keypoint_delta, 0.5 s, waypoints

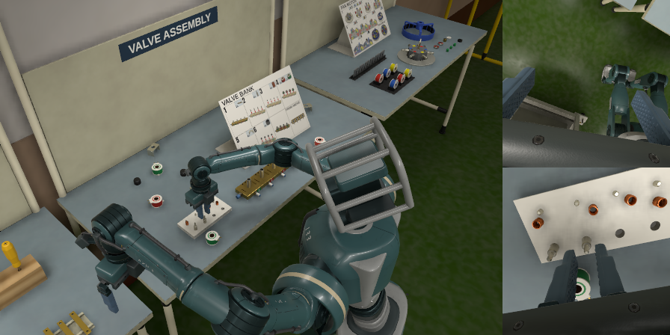R -168 1153 1073, 0 100 -1, 67 0 74, 22. L -267 851 569, 0 100 0, 48 0 88, 110. Base. Camera 2039, 0 66 75, 100 0 0

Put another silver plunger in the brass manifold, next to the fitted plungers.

R500511501506500505495500493 L500500500 B500500500
